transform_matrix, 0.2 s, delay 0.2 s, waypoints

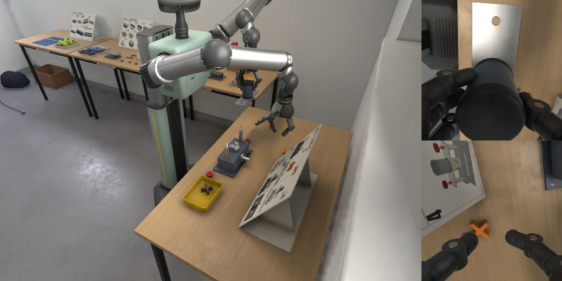R 595 -66 971, -1 0 -100, -99 15 1, 27, tips 0 -23 145, 23 103 129, 0 21 146, -23 100 132. L 373 79 1077, 0 0 -100, 100 0 0, 47, tips 0 32 145, 23 -23 147, 0 -33 147, -23 -22 147. Base. Camera 820 -1002 1625, -42 68 -60, 86 51 -3
right matrix: -0.150 -0.989 -0.011 0.595 -0.989 0.150 0.002 -0.066 0.000 0.011 -1.000 0.971; gripper: 0.027; thumb: 0.000 -0.023 0.145; index: 0.023 0.103 0.129; middle: 0.000 0.021 0.146; ring: -0.023 0.100 0.132
left matrix: 0.000 1.000 -0.001 0.373 1.000 0.000 -0.003 0.079 -0.003 -0.001 -1.000 1.077; gripper: 0.047; thumb: 0.000 0.032 0.145; index: 0.023 -0.023 0.147; middle: 0.000 -0.033 0.147; ring: -0.023 -0.022 0.147
base: 0.000 0.000 0.000

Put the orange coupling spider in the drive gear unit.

right matrix: -0.178 -0.984 -0.002 0.629 -0.984 0.178 0.000 -0.006 0.001 0.002 -1.000 0.912; thumb: 0.000 -0.022 0.145; middle: 0.000 0.021 0.147; ring: -0.023 0.103 0.129
left matrix: 0.004 1.000 0.000 0.373 1.000 -0.004 -0.002 0.079 -0.002 0.000 -1.000 1.080; gripper: 0.033; thumb: 0.000 -0.003 0.130; index: 0.023 -0.002 0.139; middle: 0.000 -0.009 0.139; ring: -0.023 -0.002 0.139
